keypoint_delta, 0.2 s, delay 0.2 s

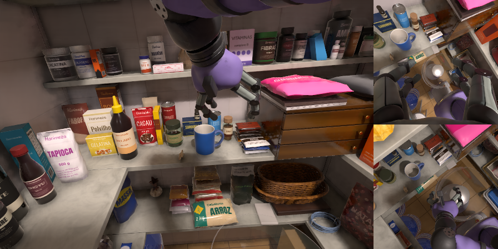R 92 149 372, 39 82 42, 88 -19 -44, 74, tips 18 -49 147, 18 41 147, -18 41 147, -18 -41 147. Camera 1454, -3 44 90, 100 7 0

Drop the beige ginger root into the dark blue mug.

R450548560497501483464511521t500516500i500490500m500490500r500510500
